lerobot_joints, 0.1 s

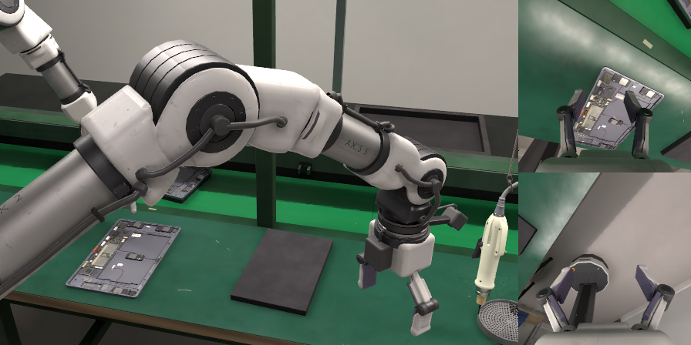R joints 124 0 68 0 -56 0, 679 -247 999, 0 0 -100, 0 -100 0, 96. L joints 122 40 100 -56 -22 86, 499 476 819, 6 0 -100, 93 -35 6, 65. Torso joints 674. Camera 213 -701 1574, 43 76 -49, 86 -50 -2
{"right_j1.pos": 123.8, "right_j2.pos": 0.0, "right_j3.pos": 67.9, "right_j4.pos": -0.1, "right_j5.pos": -55.8, "right_j6.pos": 0.0, "right_grip.pos": 100, "left_j1.pos": 122.3, "left_j2.pos": 40.2, "left_j3.pos": 100.0, "left_j4.pos": -55.6, "left_j5.pos": -21.8, "left_j6.pos": 86.4, "left_grip.pos": 68, "t1.pos": 674.4}

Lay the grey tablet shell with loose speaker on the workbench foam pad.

{"right_j1.pos": 123.8, "right_j2.pos": 0.0, "right_j3.pos": 67.9, "right_j4.pos": -0.1, "right_j5.pos": -55.8, "right_j6.pos": 0.0, "right_grip.pos": 100, "left_j1.pos": 123.5, "left_j2.pos": 39.5, "left_j3.pos": 105.8, "left_j4.pos": -64.0, "left_j5.pos": -20.5, "left_j6.pos": 87.6, "left_grip.pos": 68, "t1.pos": 674.4}
